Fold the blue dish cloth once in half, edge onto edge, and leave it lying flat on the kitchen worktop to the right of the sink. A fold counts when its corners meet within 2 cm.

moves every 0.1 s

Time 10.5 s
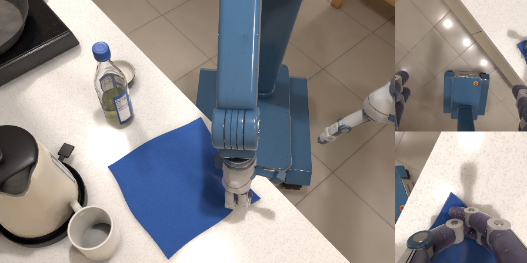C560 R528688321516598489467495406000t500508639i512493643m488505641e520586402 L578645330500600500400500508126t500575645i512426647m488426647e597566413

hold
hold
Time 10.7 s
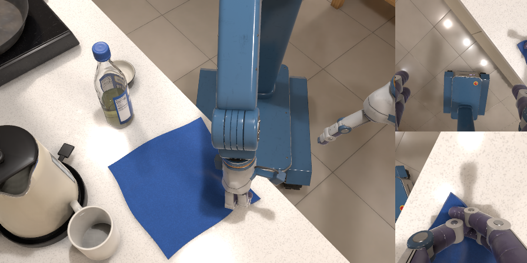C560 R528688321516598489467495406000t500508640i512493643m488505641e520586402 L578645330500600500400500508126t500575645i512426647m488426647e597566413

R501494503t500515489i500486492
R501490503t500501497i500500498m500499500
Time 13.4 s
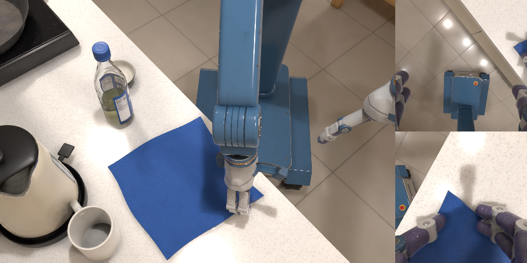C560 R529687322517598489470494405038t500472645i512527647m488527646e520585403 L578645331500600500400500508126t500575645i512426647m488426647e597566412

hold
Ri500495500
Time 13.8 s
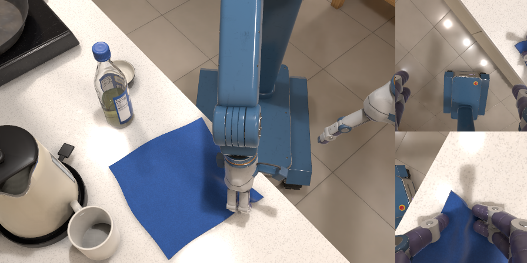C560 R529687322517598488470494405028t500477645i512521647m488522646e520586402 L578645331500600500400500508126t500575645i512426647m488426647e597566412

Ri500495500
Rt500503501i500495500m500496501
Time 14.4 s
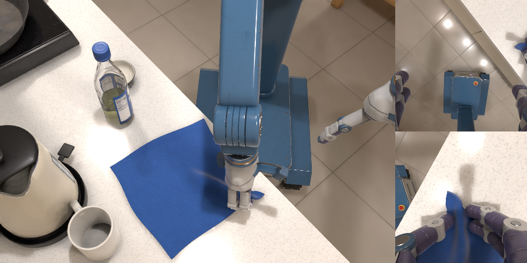C560 R529687322517598488470493405014t500483645i512513647m488517647e521585403 L578645331500600500400500508126t500575645i512426647m488426647e597566412

Rt500505500i500495500m500494500
Rt500505500i500494500m500495500
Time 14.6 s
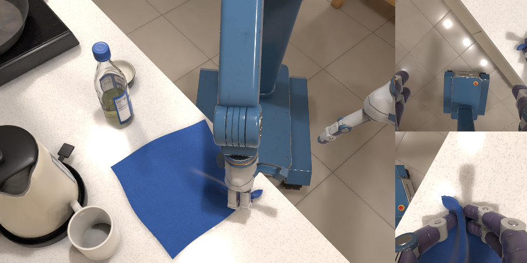C560 R529687322517598488470493405008t500486645i512510647m488514646e521585403 L578645330500600500400500508126t500575645i512426647m488426647e597566412

R501503504t500505500i500494500m500495500
Rt500505500i500494500m500495500
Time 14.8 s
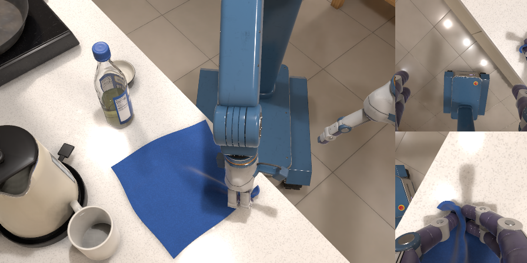C560 R529687322517598488470493405004t500488646i512508647m488512646e521585403 L578645331500600500400500508126t500575645i512426647m488426647e597566412

Rt500505500i500494499
Rt500501500i500492499m500498500
R501504504t500513494i500488495m500492497
Rt500524487i500479489m500482492
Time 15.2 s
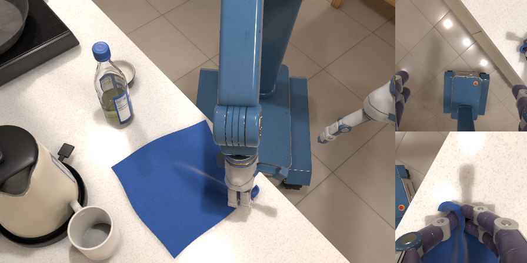C560 R529687322517598488470493405002t500489646i512506648m488511646e521585403 L578645331500600500400500508126t500575645i512426647m488426647e597566412

R501503504t500532480i500473484m500475488
Rm500477488
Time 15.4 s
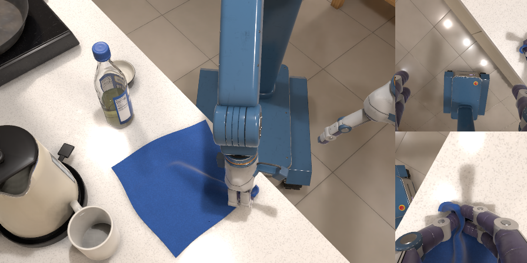C560 R529687322517598488470494405000t500490646i512505648m488508645e521585403 L578645330500600500400500508126t500575645i512426647m488426647e597566412

hold
Rm500478489
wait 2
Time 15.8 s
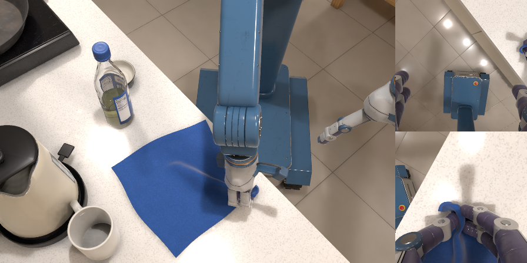C560 R529687322517598488470494405000t500490646i512505648m488508645e521585403 L578645330500600500400500508126t500575645i512426647m488426647e597566412

R500494509500495500500
R498488516499491501500
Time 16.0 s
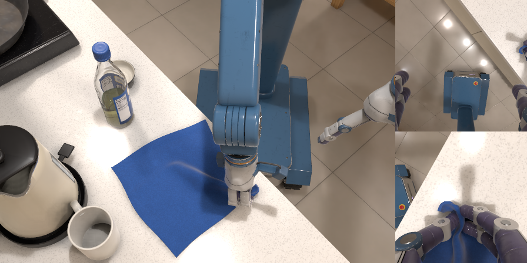C560 R529686323517598489472494404000t500490646i512505648m488508645e521584403 L578645330500600500400500508126t500575645i512426647m488426647e597566413

R496481523498486502500
R496477528498481502500
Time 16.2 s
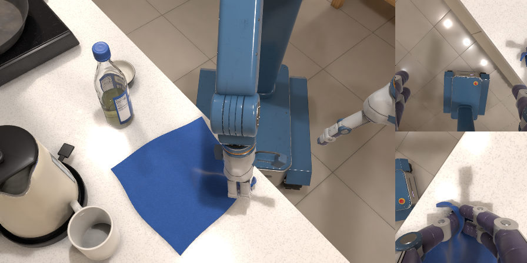C560 R528683327517598489481492402000t500490646i512505648m488508645e521579406 L578645330500600500400500508126t500575645i512426647m488426647e597567412

R495475530498477502500
R492477530498475502500
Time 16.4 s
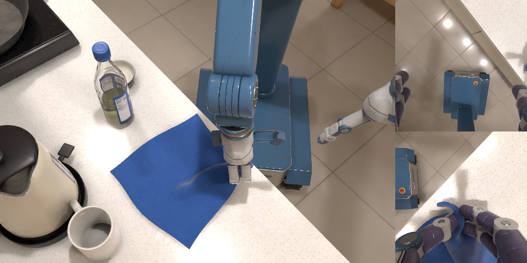C560 R527678333517598490498490401000t500490646i512505648m488507645e521573411 L578645330500600500400500508126t500575645i512426647m488426647e597567412

R490481528498474502500
R489485526497474502500
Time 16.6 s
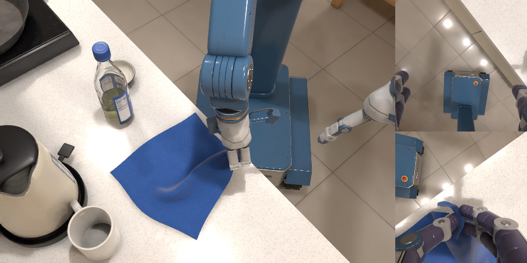C560 R524674339517598491517488402000t500490645i512505648m488507645e520567415 L578645330500600500400500508126t500575645i512426647m488426647e597567412

R490490524497474502500
R491495521498473503500
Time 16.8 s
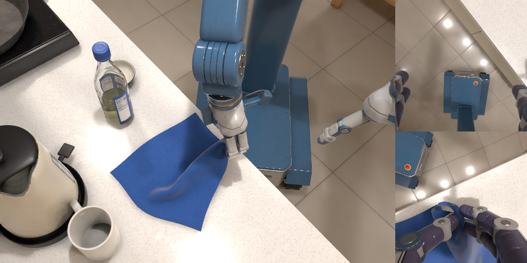C560 R522672344518598491536485408000t500490645i512505648m488507645e518564418 L578645330500600500400500508126t500575645i512426647m488426647e597567412

R493501517498473503500
R495506515497473502500
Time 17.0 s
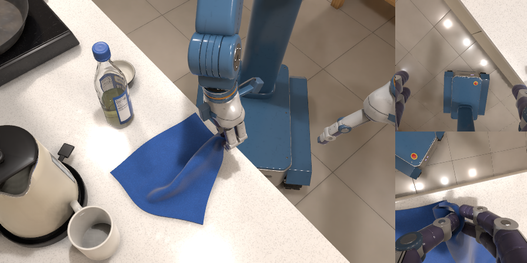C560 R520672348517598493554485417000t500490645i512505648m488506645e517562420 L578645330500600500400500508126t500575645i512426647m488426647e597566412

R496509515497474502500
R495511516497474502500
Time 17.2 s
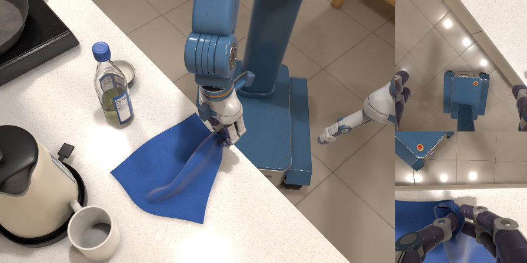C560 R519674350517598494570484430000t500491645i512505648m488506645e516562420 L578645330500600500400500508126t500575645i512426647m488426647e597566412

R494514517497473502500
R493518518497474501500m500481490
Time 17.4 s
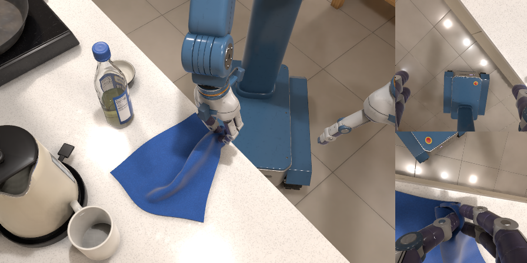C560 R517677354517598495582483446000t500491645i512505648m488506645e514562420 L578645330500600500400500508126t500575645i512426647m488426647e597566413

R494518515498479501500
R495515510499485501500
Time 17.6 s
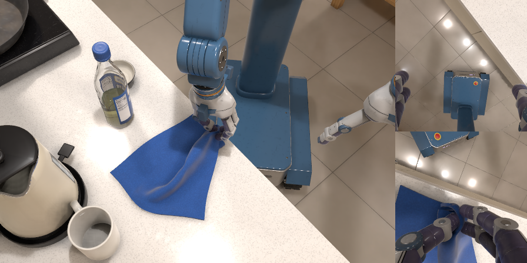C560 R516681357517598496590483460000t500491645i512505648m488505645e512563419 L578645330500600500400500508126t500575645i512426647m488426647e597566413

R498508506499492501500
R500502503
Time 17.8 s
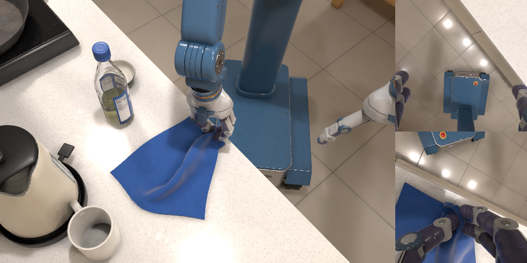C560 R515684358517599497593483467000t500491645i512506648m488505645e511564418 L578645330500600500400500508126t500575645i512426647m488426647e597566413

hold
hold
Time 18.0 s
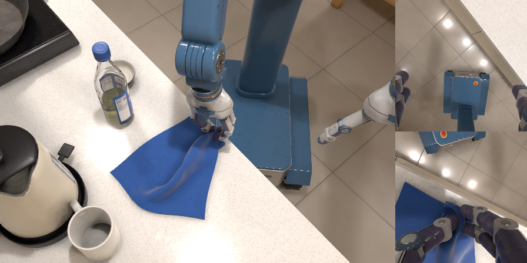C560 R515684358517599497593483467000t500491645i512506648m488505645e511564418 L578645330500600500400500508126t500575645i512426647m488426647e597566413

hold
hold
hold
